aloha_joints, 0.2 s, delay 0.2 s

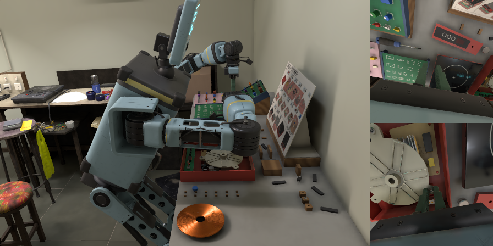R joints 115 10 -87 109 86 -94 -84, 386 25 52, 0 -1 -100, -4 100 -1, 14. L joints 127 75 -74 117 103 -110 44, 409 383 195, 0 0 -100, -1 -100 0, 21. Torso joints 362. Base. Camera 323 -1150 673, -11 91 -39, 99 9 -7
[2.222, 1.305, -1.287, 2.044, 1.797, -1.912, 0.776, 0.19, 2.007, 0.179, -1.520, 1.905, 1.502, -1.637, -1.461, 0.12, 0.362, 0.000, 0.000, 0.000]

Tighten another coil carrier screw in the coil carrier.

[2.228, 1.303, -1.283, 2.041, 1.801, -1.918, 0.776, 0.19, 2.038, 0.179, -1.539, 1.906, 1.524, -1.615, -2.363, 0.12, 0.359, 0.000, 0.000, 0.000]
